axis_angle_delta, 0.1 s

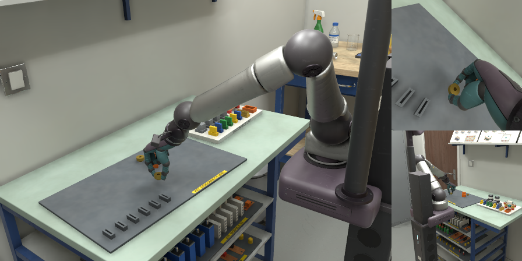R 459 310 56, 1 0 -100, 100 1 1, 12, tips 15 27 124, 16 63 125, 7 44 63, -10 42 57, -22 40 51. Base. Camera -256 1037 654, 56 -72 -41, -80 -60 -4

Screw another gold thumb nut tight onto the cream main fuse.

position: 1.7 -3.6 3.9; rotation: -0.10 0.97 -0.23 0.1; gripper: 0.0; thumb: 0.1 1.2 -0.3; index: 0.2 -1.1 -0.3; middle: 0.0 0.0 0.0; ring: -0.1 0.0 0.0; little: 0.0 0.0 0.0
base: 0.0 0.0 0.0
